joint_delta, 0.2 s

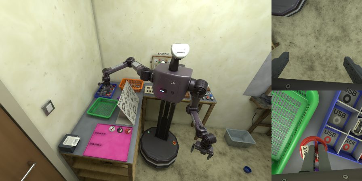R joints 89 128 -105 89 -71 -5 -87, 91 -694 915, -4 -12 -99, -68 -73 11, 6. L joints -17 1 20 119 25 -105 -43, 323 368 841, 0 0 -100, 0 100 0, 110. Torso joints 776. Base. Camera 991 143 1818, -72 -37 -59, -46 89 0

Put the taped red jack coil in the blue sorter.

R491505482405509531447494 L500500500499500501500500 T501 B500500500
